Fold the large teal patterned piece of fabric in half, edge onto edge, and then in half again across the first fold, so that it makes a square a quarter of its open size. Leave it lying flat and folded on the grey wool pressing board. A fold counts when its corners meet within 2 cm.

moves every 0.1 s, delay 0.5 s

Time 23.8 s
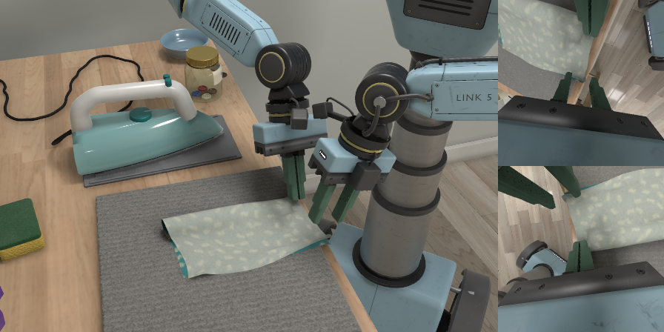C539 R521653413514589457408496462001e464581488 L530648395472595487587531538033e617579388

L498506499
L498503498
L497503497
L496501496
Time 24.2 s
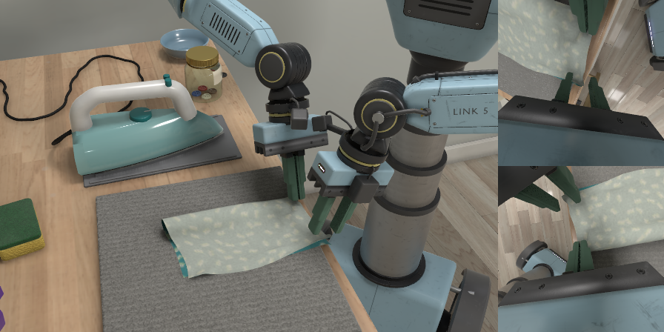C539 R521653413514589457408496462001e464581488 L530655394472595488587531538031e617583388

L498496497
L500490499
L503490502
L506495503
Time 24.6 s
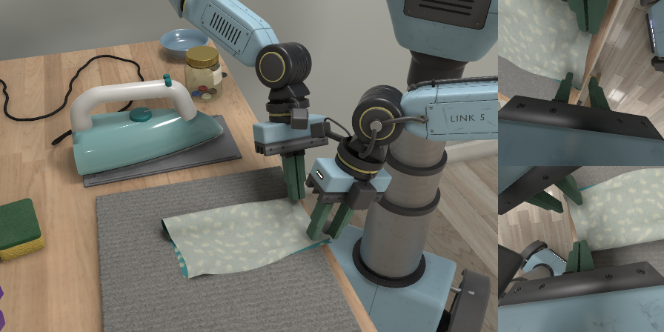C539 R521653413513589457408496462001e464581488 L530656394471595487587531538031e616584389

hold
hold
hold
L502504502500500500497
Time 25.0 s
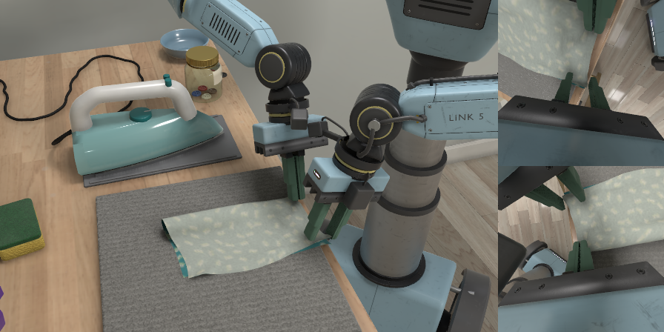C539 R521653413514589457408496462001e464581488 L529654393472595488587531538031e616583389

L504508502
L503509501
L500508501
L498505500
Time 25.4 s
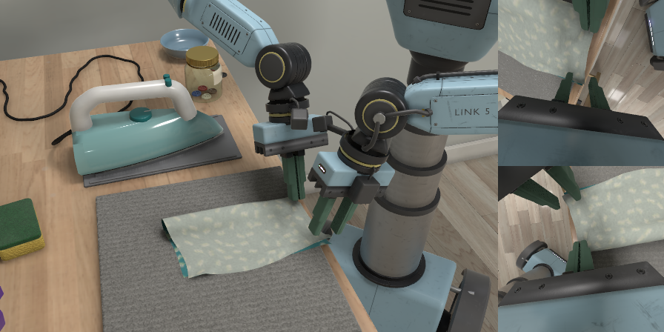C539 R521653413514589457408496462001e464581488 L530653393472595488587531538031e617582388

L498502499
L496502498
L496502497
L497503498
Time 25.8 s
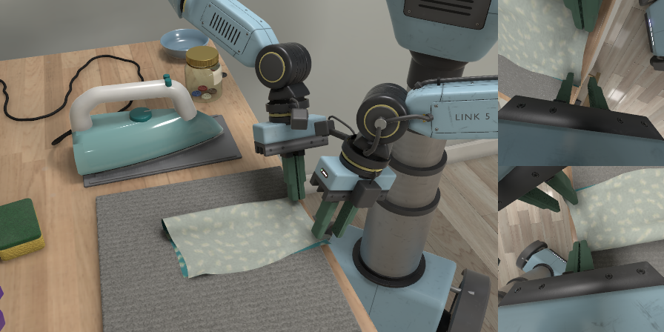C539 R521653413514589457408496462001e464581488 L531656394472595488587531538028e618584388

hold
L500503499
hold
hold
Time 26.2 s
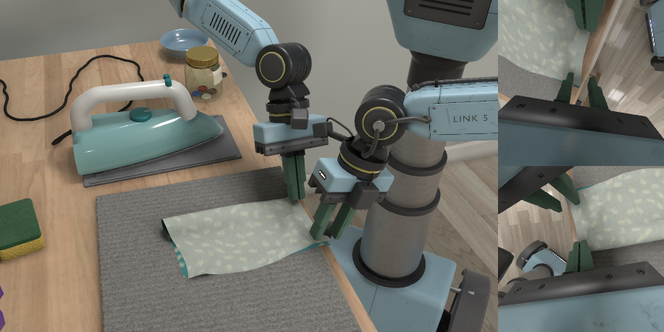C539 R521653413514589457408496462001e464581488 L530656394472595488587531538028e617584388

L498501498500500499493
L495499498501500499487
L494499498502499497500
L496500498502499495493
L496500498502500494500
L497500498502500494495
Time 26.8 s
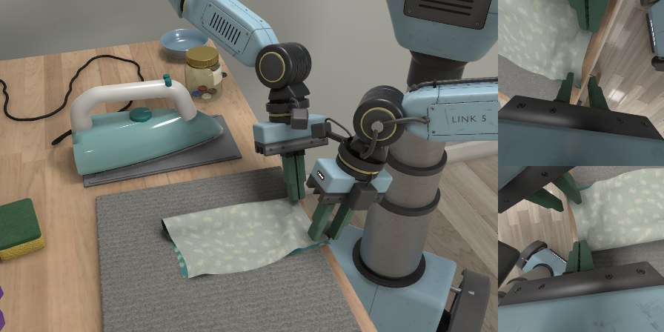C539 R521653413513589457408496462001e464581488 L530656393472595488587531538026e616584388

L497500499
L498502500501500498500e494497503
hold
hold
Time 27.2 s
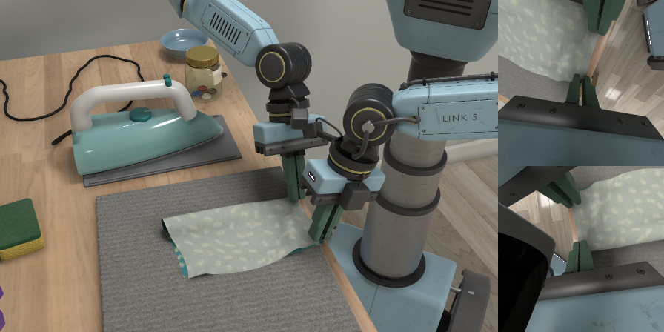C539 R521653413513589457408496462001e464581488 L528655392477597490589525539007e612584390

hold
hold
hold
R502494501499501501500 L502493500
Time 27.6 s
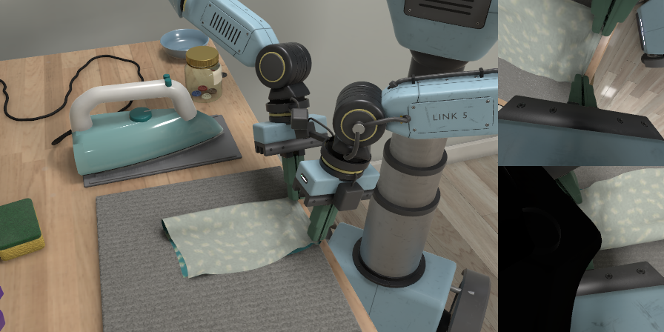C539 R521653413514589457408496462001e464580488 L527655392481598492590521539002e609582391

R504488501499502503500 L504486501500500501500
R505484501499502504500 L505482501
R505486501499501504500 L505484501499500501500
R503492501499501502500 L503490501
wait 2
